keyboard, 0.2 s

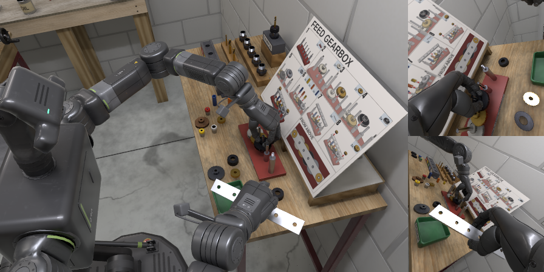R 54 644 352, 20 93 31, 51 -37 77, 26, tips 16 25 124, 24 66 125, 7 67 125, -10 43 56, -22 42 51. L 108 710 600, 0 100 0, -88 0 47, 11, tips 14 -31 124, 24 -55 125, 6 -58 125, -10 -43 56, -22 -42 51. Base. Camera 782, -8 74 66, 99 10 0

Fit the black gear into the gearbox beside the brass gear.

R> x15 L> f4 x11
